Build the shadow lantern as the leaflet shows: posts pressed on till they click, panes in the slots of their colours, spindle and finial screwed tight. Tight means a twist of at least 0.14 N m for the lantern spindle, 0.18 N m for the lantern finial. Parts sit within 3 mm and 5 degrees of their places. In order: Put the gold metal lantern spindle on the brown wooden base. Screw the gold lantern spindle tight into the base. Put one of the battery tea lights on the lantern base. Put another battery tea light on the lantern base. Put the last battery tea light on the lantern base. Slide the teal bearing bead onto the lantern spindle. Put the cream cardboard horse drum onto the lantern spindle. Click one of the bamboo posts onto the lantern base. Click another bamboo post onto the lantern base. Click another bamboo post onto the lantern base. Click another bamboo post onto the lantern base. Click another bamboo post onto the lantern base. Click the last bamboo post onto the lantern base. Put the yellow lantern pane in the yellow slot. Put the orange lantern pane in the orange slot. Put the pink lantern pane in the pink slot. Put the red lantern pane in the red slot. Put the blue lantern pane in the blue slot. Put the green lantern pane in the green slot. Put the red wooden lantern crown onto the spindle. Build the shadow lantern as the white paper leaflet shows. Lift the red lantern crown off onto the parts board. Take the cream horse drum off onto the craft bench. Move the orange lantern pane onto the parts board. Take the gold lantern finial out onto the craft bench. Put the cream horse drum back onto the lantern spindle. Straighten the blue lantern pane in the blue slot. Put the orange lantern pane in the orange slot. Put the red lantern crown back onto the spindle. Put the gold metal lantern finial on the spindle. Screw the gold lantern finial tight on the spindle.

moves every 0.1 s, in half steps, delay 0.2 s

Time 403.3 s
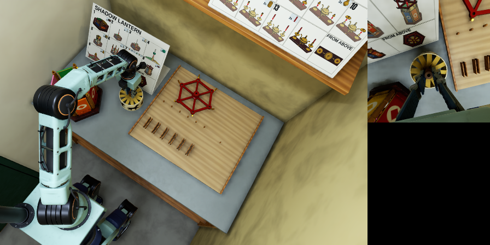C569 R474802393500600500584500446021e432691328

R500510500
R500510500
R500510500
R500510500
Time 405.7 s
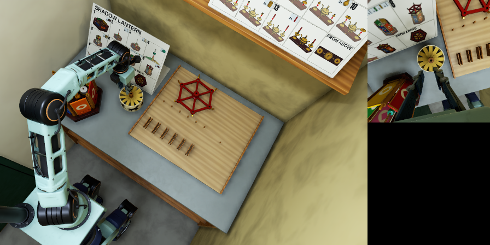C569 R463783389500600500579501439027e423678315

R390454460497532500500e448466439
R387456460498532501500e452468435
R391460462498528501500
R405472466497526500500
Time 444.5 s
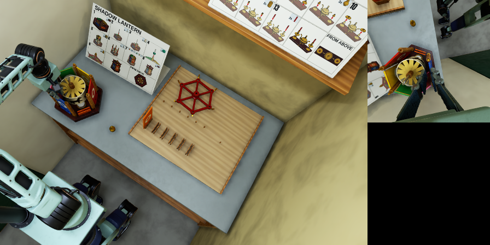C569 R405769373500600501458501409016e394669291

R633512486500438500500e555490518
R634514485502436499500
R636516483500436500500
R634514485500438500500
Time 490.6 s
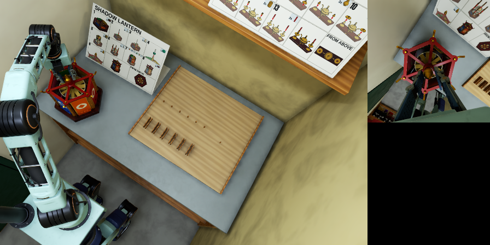C569 R409768391500600500584500554035e418672308

R500500500500390503500
R500500500501390502500
R502500499501388502500
R500500500500390500500
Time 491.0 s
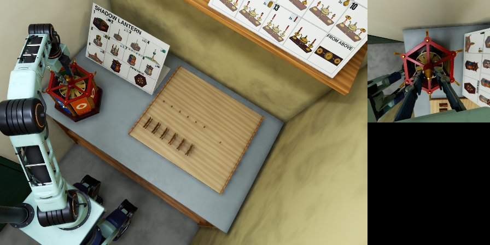C569 R408768392500600500513500599035e422672309

R500500500500390500500
R500500500498388501500
R500500500498390501500e515502503
R500500500501390502500
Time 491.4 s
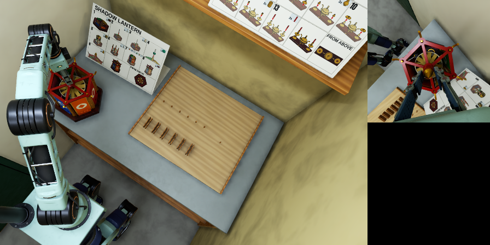C569 R409768391501600500434500575035e427673310

R499500498501394502500
R500500500498412501500
R501502502498430501500e528508508
R501502502500462500500
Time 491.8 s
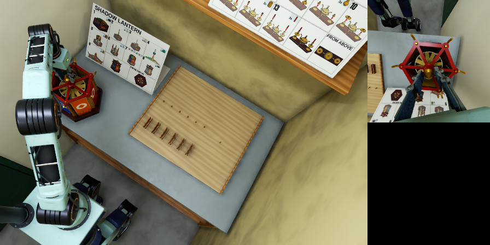C569 R409768391500600501400500504035e431673310

hold
hold
hold
R500500500500500500465
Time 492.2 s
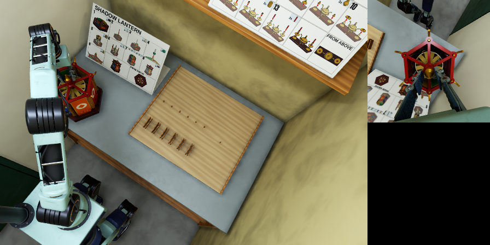C569 R409768392501600500402501479035e434674311

hold
hold
hold
hold
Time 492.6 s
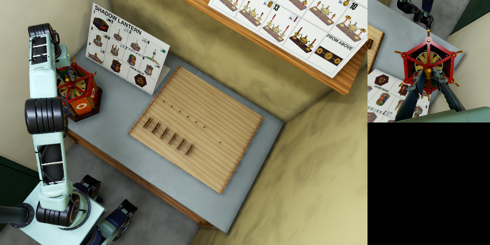C569 R408768392501600500402501479026e433674311

hold
R500500500500506500500
R502500499500538500500
R502500499500574500500
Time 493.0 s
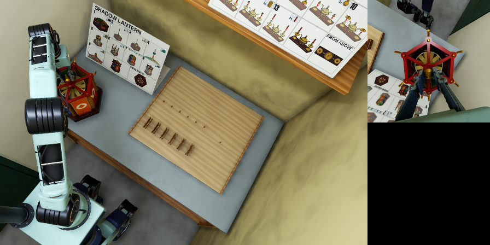C569 R409768392500600500402500481026e433674311

R500500500500596500500
R500500500500606500500
R500500500499612498500
R499500498500612497500
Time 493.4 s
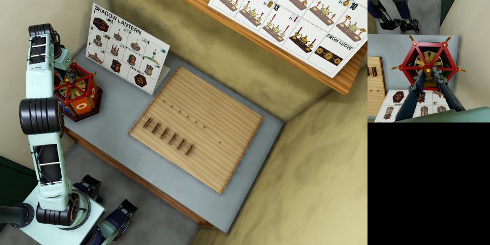C569 R409768392500600500412500547026e430673310

R499500498500612497500
R500500500499612498500
R500500500500612500500
R500500500502612499500
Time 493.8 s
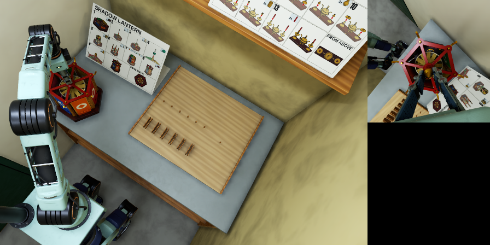C569 R409768391500600500478500597026e425672309

R498500501499612498500
R498500501499612498500
R498500501500614497500
R498500501502612499500
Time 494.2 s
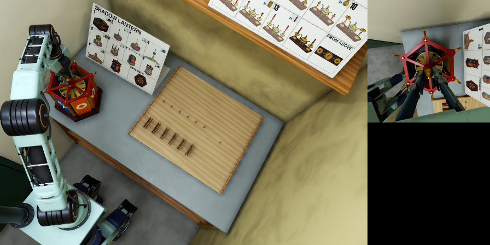C569 R409769391500600500559500581026e421672309

R500500503502612499500
R500500503502612499500
R500500503500614497500e470504496
R501500502500612497500
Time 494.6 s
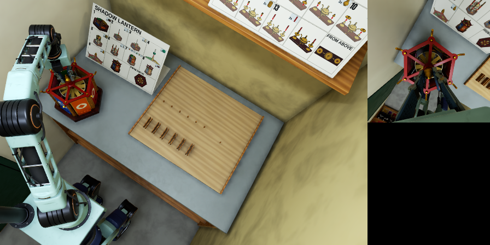C569 R409769391500600500600500508026e417672308

R501500502500612497500
R501500502500612497500
R501500502500610497500
R501500502500614497500
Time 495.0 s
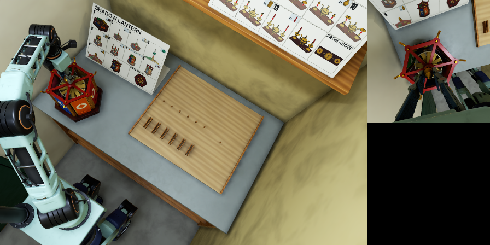C569 R408769391500600500572500430026e411673308

R501500502499614498500
R501500502499612498500
R501500502499614498500e467510499
R501500502499614498500
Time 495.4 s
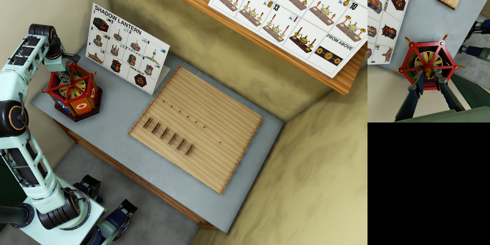C569 R408769391499600500494500400026e406674307

R501500502499612498500
R501500502499612498500
R500500500500614497500
R500500500500610497500
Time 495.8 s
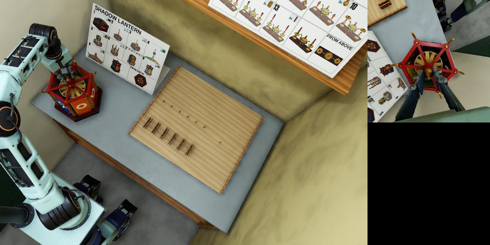C569 R408769391499600500421499439026e400676307

R500500500499592498500
R500500500499576498500e460522503
R500498500499544498500e462522501
hold
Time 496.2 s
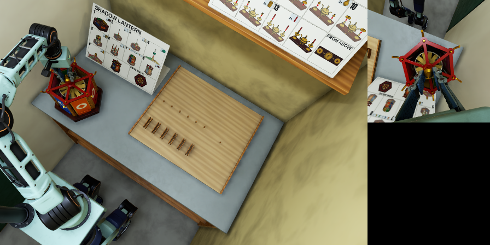C569 R409769391499600500400499507026e393679307

hold
R500498500502500499500
hold
R500498500500500500515
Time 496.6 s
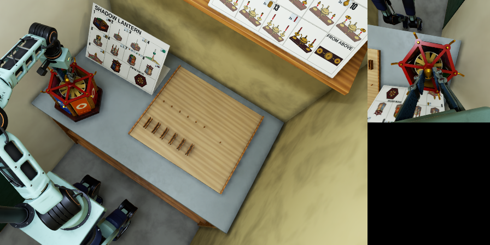C569 R408769391499600500401499513026e391681307

R500498500500500500509
hold
hold
R500502500500482500500
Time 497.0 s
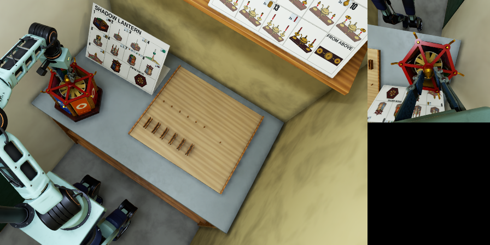C569 R408769391499600500401499513035e391681307

R500502500500446500500
R503500500500416500500
R500500500500398500500
R500500500500392500500
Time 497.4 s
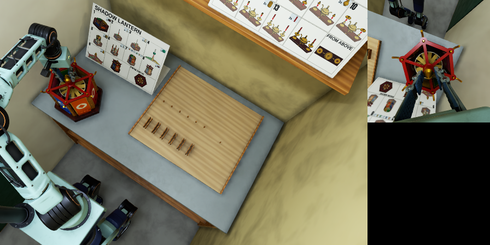C569 R409769391500600500403500477035e394679307

R500500500500388500500e523488499
R500498500501390502500
R499500498500386503500
R502500499500388500500
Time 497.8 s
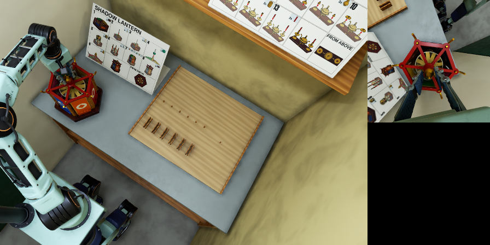C569 R408769391500600500453500412035e400676307

R501500502500386500500
R500500500501388502500
R500500500500388503500
R500500500498390501500e518498503
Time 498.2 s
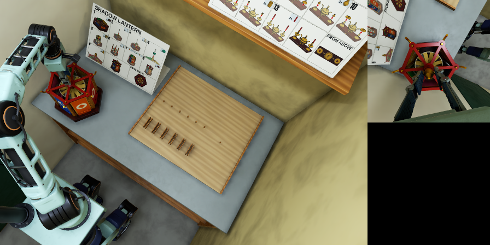C569 R409769392500600501536501407035e407674307

R500500500500388500500
R499500498500388500500
R502498499500390503500
R501500502500390503500
